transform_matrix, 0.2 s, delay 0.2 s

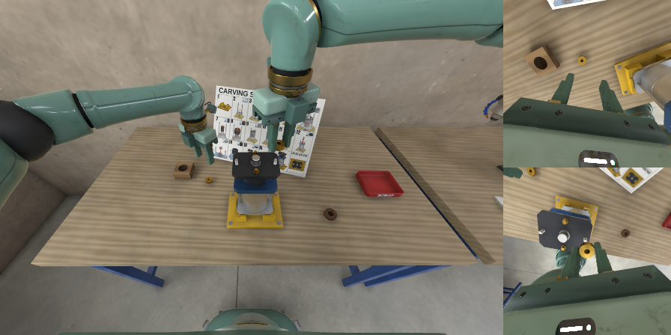R 454 -61 302, 0 -1 -100, 44 -90 1, 27. L 566 158 151, -1 1 -100, -60 -80 0, 48. Base. Head 0 48. Camera 164 1 545, 67 0 -74, 0 -100 0
right matrix: 0.900 0.435 -0.001 0.454 0.435 -0.900 -0.007 -0.061 -0.004 0.006 -1.000 0.302; gripper: 0.027
left matrix: 0.799 -0.601 -0.007 0.566 -0.601 -0.799 0.006 0.158 -0.009 -0.001 -1.000 0.151; gripper: 0.048
base: 0.000 0.000 0.000
head: 0.001 0.839

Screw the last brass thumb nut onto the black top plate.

right matrix: 0.899 0.438 -0.003 0.453 0.438 -0.899 0.000 -0.059 -0.002 -0.001 -1.000 0.303; gripper: 0.000
left matrix: 0.920 -0.391 -0.005 0.575 -0.391 -0.920 0.001 0.172 -0.005 0.001 -1.000 0.066
